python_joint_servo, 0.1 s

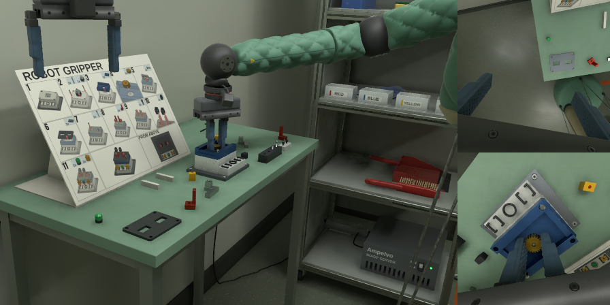R joints 70 7 -93 90 -111 85 -89, 668 226 866, 0 0 -100, 12 99 0, 20. L joints 29 108 -41 122 98 -73 21, 493 636 1109, 0 0 -100, 0 -100 0, 110. Torso joints 777. Base. Camera -243 906 1224, 74 -59 -32, -61 -79 4
right.servo_j([1.213, 0.117, -1.615, 1.563, -1.929, 1.482, -1.552])
right.gripper.move(0.020)
left.servo_j([0.506, 1.886, -0.714, 2.136, 1.706, -1.267, 0.363])
left.gripper.move(0.110)
torso.move(0.777)
base.move(0.000, 0.000, 0.000)

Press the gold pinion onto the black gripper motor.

right.servo_j([1.206, 0.116, -1.622, 1.554, -1.934, 1.473, -1.557])
right.gripper.move(0.000)
left.servo_j([0.505, 1.884, -0.712, 2.134, 1.706, -1.270, 0.362])
